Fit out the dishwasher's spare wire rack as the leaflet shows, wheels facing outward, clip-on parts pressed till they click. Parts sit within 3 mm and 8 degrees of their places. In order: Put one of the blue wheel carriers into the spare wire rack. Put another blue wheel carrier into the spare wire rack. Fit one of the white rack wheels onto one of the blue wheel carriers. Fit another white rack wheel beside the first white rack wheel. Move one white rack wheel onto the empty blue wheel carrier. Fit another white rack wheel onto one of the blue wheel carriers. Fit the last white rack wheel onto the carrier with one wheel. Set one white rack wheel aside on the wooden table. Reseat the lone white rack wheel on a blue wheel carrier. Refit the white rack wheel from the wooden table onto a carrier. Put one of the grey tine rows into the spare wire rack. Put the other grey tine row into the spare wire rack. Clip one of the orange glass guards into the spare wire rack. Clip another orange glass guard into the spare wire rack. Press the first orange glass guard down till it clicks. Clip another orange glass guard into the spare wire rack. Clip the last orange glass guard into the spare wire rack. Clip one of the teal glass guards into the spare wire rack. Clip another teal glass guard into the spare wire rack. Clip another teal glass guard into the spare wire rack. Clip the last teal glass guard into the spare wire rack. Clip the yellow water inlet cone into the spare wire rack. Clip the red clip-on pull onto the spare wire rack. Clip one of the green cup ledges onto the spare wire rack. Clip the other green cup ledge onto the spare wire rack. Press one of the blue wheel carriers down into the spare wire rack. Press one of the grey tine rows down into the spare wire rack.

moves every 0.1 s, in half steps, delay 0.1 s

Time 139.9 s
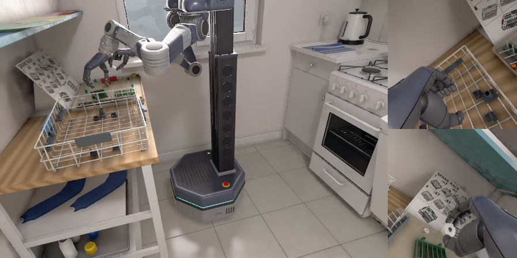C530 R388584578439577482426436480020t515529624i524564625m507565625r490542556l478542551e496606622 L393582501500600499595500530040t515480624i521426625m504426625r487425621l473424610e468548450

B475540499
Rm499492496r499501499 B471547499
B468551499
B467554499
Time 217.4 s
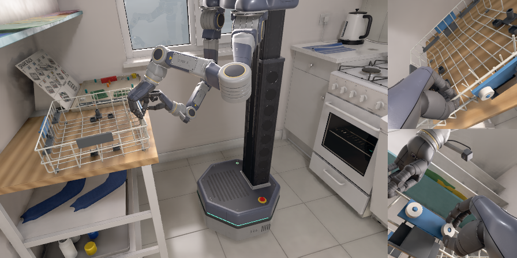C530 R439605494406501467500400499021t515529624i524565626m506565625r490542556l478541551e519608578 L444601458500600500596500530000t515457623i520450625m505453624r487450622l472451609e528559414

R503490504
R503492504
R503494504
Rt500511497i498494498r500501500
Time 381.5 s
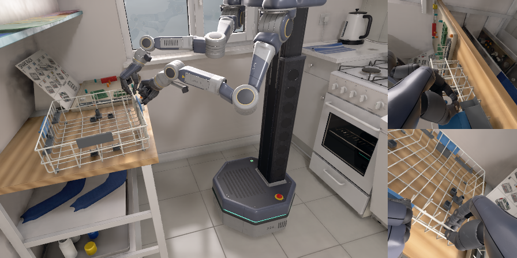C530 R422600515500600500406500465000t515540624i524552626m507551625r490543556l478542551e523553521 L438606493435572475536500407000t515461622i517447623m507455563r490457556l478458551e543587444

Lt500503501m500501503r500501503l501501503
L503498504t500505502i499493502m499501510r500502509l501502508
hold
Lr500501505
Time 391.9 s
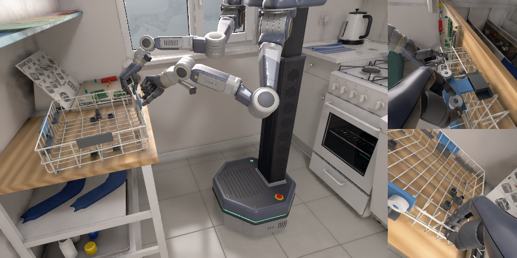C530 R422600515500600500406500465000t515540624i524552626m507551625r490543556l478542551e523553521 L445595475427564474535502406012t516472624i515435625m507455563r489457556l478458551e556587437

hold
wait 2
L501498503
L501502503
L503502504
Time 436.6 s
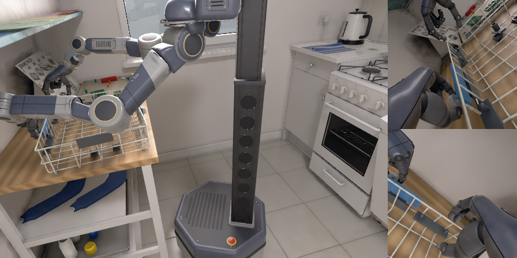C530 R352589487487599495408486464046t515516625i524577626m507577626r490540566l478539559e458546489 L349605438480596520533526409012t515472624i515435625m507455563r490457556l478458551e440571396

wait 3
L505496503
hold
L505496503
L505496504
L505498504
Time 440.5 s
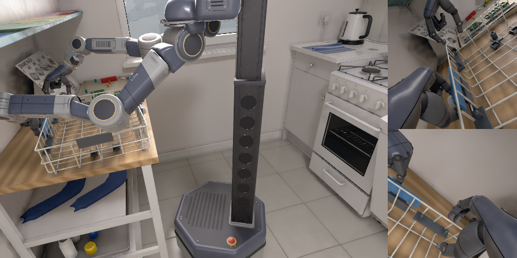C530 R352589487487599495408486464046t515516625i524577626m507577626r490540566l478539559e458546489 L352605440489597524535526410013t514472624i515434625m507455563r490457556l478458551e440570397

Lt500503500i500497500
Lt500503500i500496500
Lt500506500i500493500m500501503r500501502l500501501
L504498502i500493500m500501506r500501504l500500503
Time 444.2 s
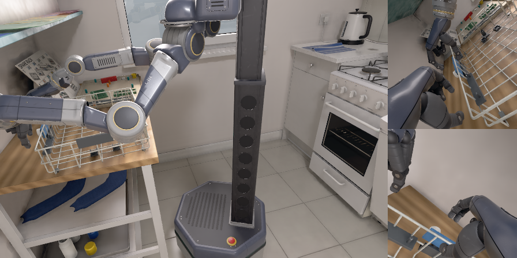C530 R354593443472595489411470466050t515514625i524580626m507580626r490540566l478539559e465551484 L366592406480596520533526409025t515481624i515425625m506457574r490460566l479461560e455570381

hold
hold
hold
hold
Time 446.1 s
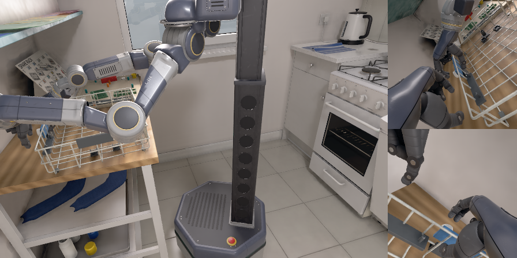C530 R353602440471595489411469466050t515514625i524580626m507580626r490540566l478539559e462554488 L366592406480596520533526409025t515481624i515425625m506457574r490460566l479461560e455570381

hold
R505500503
hold
hold
hold
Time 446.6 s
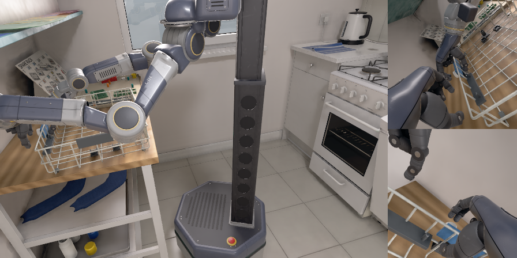C530 R353604440471595489411469466050t515514625i524580626m507580626r490540566l478539559e460554490 L366592406480596520533526409025t515481624i515425625m506457574r490460566l479461560e455570381

R505496504
Rt500505500i500495500m500494500
hold
Rt500505500i500495500m500494500
Rt500500499i500494500m500494500
Rt500499500i500494500m500494500
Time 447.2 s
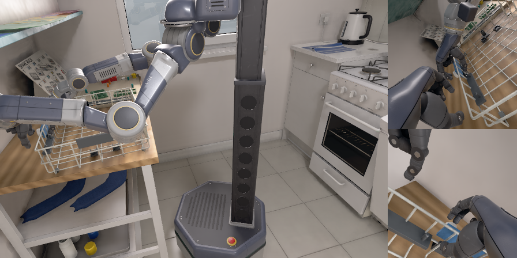C530 R353604440471595489411469466042t515517625i524575626m507574626r490540566l478539559e460554490 L366592406480596520533526409025t515481624i515425625m506457574r490460566l479461560e455570381

Ri500494500m500494500
Ri500494500m500494500
Ri500494500m500494500
Ri500494500m500494500
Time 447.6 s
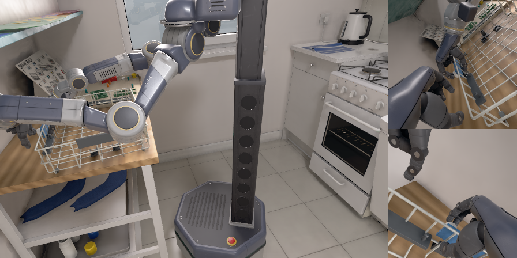C530 R353604440471595489411469466035t515516625i524567626m507566626r490540566l478539559e460554490 L366592406480596520533526409025t515481624i515425625m506457574r490460566l479461560e455570381

Ri500494500m500494500
Ri500494500m500494500
Ri500494500m500494500
Ri500494500m500494500
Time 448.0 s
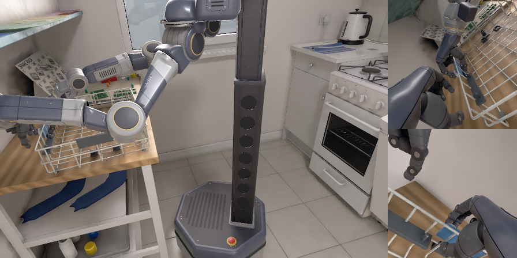C530 R353604440471595489411469466028t515516625i524560626m507559626r490540566l478539559e460554490 L366592406480596520533526409025t515481624i515425625m506457574r490460566l479461560e455570381

Rt500504500i500497500m500498499
Rt501509499i499497499m499496498r500500499l501500499
Rt501513498i499496497m499495496r500500497l501500497
Ri499495497m499494497
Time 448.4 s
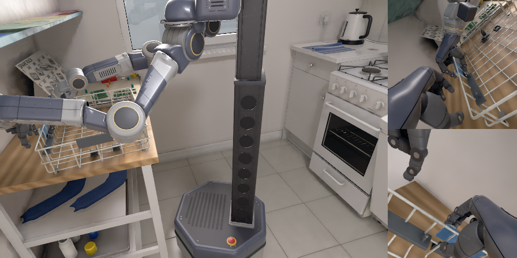C530 R353604440471595489411469466024t515517625i524557626m507557626r490540566l478539559e460554490 L366592406480596520533526409025t515481624i515425625m506457574r490460566l479461560e455570381

Rr500500497l501500497
Rr500500497l501501497
Rr500500497
Rr500500497l500500498
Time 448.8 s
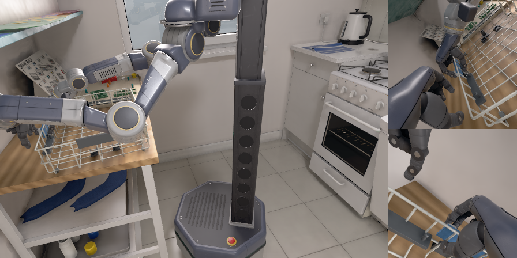C530 R353604440472595489411470466023t515519624i524557625m506557626r490540562l479539555e460554490 L366592406480596520533526409025t515481624i515425625m506457574r490460566l479461560e455570381

Rr500500497l500500498
Rl500500498
Rr500501498l500501498
hold
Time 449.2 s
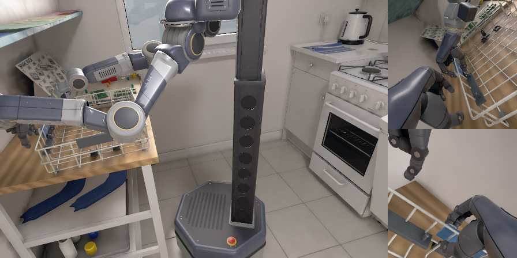C530 R353604440472595489411470466023t515519624i524557625m506557626r491540558l479540552e460554490 L366592406480596520533526409025t515481624i515425625m506457574r490460566l479461560e455570381

Rl500501499
Rr499501499l500501499
hold
Rt500510499r499501499l500501500
Rr500502499
hold
hold
Rt501510498
hold
hold
hold
hold
hold
Rm500495498
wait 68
Rt502515498i498493498m500493497
Rt502519496i498491497m499491496
Rm499491496
Rt502520496i498489497m499490496
hold
hold
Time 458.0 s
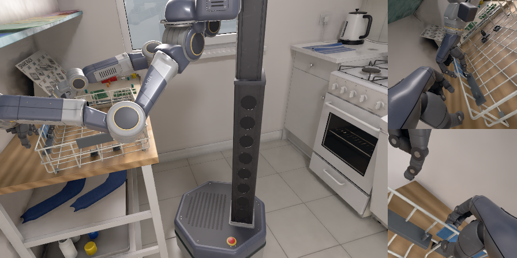C530 R353604440472595489411470466022t514520624i524557626m506557626r490543556l478542551e460554490 L366592406480596520533526409025t515481624i515425625m506457574r490460566l479461560e455570381

Ri498490496
hold
Ri498490496
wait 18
Rt502523495i498488496m499489495
Rt503529492i497486494m499486493
Rt503530492i497485494
hold
hold
R508498502t508526492i497485493
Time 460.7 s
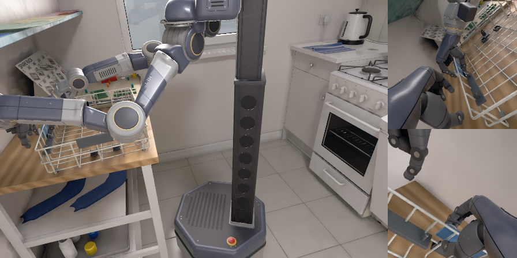C530 R353604440471595489411469466018t511522624i523556626m508556626r490543556l478542551e460554490 L366592406480596520533526409025t515481624i515425625m506457574r490460566l479461560e455570381

Rt508520494i497487494m497487493
hold
Rt508524492i497484493m498484491
Rt510532487i497480491m500480488
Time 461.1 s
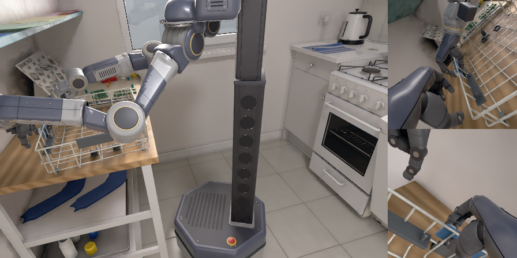C530 R352604440471595489411469466011t509529623i523556625m505556626r490543556l478542551e460554490 L366592406480596520533526409025t515481624i515425625m506457574r490460566l479461560e455570381

Rt510533486i496480490
Rt510537484i496475489m497476487
hold
Ri492477489m497476486
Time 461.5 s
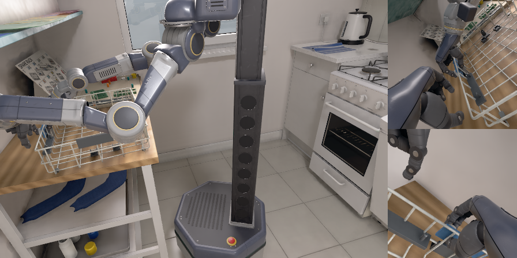C530 R352604441471595489411469466010t510530622i526555625m507555626r490543556l478542551e460554490 L366592406480596520533526409025t515481624i515425625m506457574r490460566l479461560e455570381

Ri493477489
Rt507528490i495482492m497481490
Rt502510498i498494498m499493497
Rt500499500i499501500m500501500
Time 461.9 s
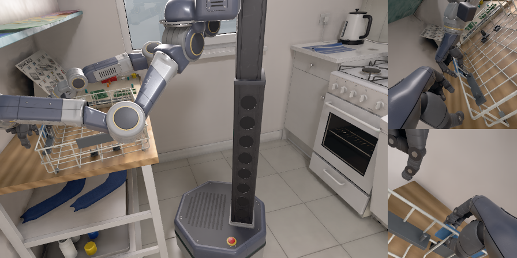C530 R352604441471595489411469466010t510529623i527554626m508555627r490543556l478542551e460554490 L366592406480596520533526409025t515481624i515425625m506457574r490460566l479461560e455570381

Rt500498500i499502500m500502500
Rt501497499i500503499m500503499
Rt501496500i500503499m500503499
Rt504488501i498516499m500516498r500498504l501498502
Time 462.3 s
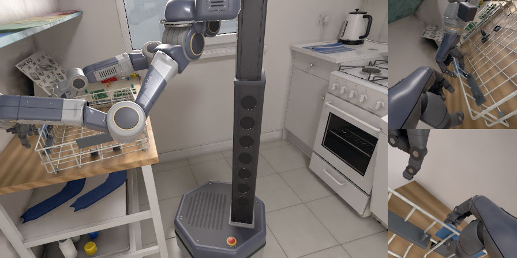C530 R353604440471595489411469466016t508527622i526558626m508559627r490543556l478542551e460554490 L366592406480596520533526409025t515481624i515425625m506457574r490460566l479461560e455570381

Rt507478501i499523498m499522498r500499504l501497503
Rt509477501i499520499m499518499r500498507l500499504
Rt505489501i499509500l500499503
Rt501503501m499502500r500500503
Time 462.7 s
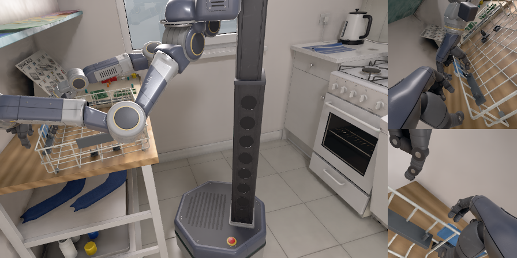C530 R353604440471595489411469466061t516504624i524580625m507580625r490541562l479540555e461554490 L366592406480596520533526409025t515481624i515425625m506457574r490460566l479461560e455570381

Rt498510501r500500502l500500502
Rt499508500r500500502l500500502
hold
Rr500500502l500500502
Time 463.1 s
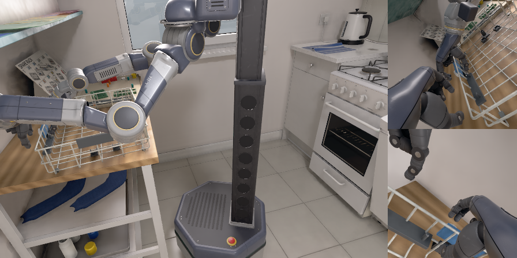C530 R353604440471595489411469466052t515513625i524580625m506581625r490540565l478539558e461554490 L366592406480596520533526409025t515481624i515425625m506457574r490460566l479461560e455570381

Rr500500501
hold
R505494504l501500501
R506482505
R509468504
R512450503e520482472
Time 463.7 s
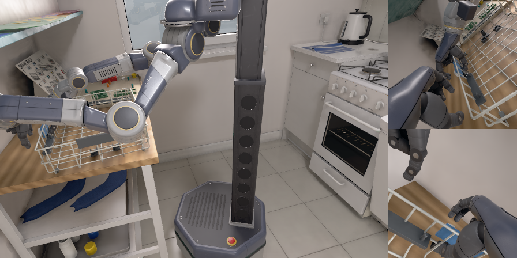C530 R353603440471595489411469466052t515513624i524580625m506581625r490540566l479539559e461554489 L366592406480596520533526409025t515481624i515425625m506457574r490460566l479461560e455570381

R513440511t500501500e520474472
R510454534501500498500i500499500m500499500e517482479
R504478560503500495500e507490490 L503498504
R503494572504500491500t500506500i500497500m500497500r500500499l500500499 L498500514
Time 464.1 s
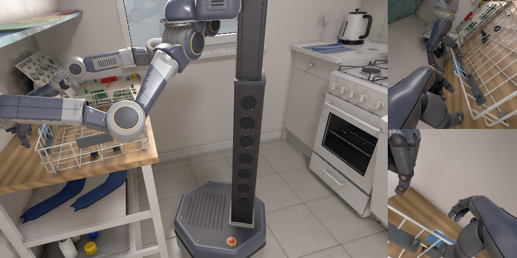C530 R354593443472595489411470466052t515513624i524580625m506581625r490540566l479539560e466550483 L366592406480596520533526409025t515481624i515425625m506457574r490460566l479461560e455569381

R500492573503500493500t499500500i501500500m501500500r500499500l499500500 L491498524
R501492572503500493500t500506500i500497500m500497500r500500499l500500499 L484500537500500496500
R502494570502500492500t500499500i500499500m500499500r500500501l500500501 L482502547501500494500
R504492571502500492500 L479502552502500496500
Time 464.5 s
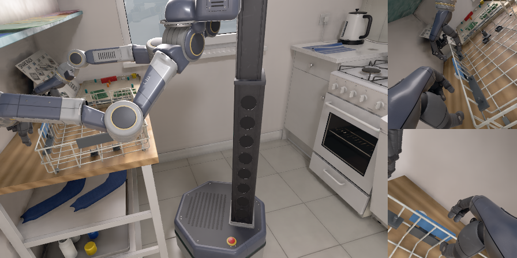C530 R354592459477597492409476465047t515516624i524579625m507579625r490540566l478539559e466549482 L364593411481596520534526409025t515481624i515425625m506457574r490460566l479461560e453570382

R504492571504500491500t500498500e484486510 L478502551502500496500
R502492570504500491500e480484515 L478502551503500495500
R502492565503500493500e481490517 L478500551503500495500
R500494555503500495500 L479498552502500496500
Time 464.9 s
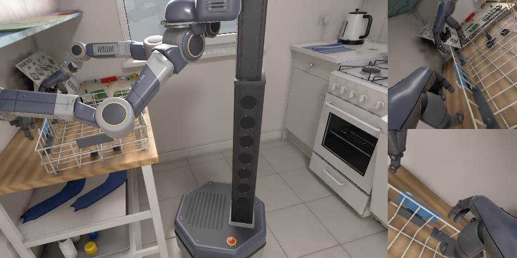C530 R355591473483598494408482465046t515516624i524577625m506578625r490540567l479539560e464547484 L359594422485596522535526410025t515481624i515425625m506457574r490460566l479461560e446569387

R502496541502500496500 L479498552502500496500
R502496523 L479500552502500496500
L481502549502500496500
L486514538t500495499i500505499m500500499r500500499l500500499
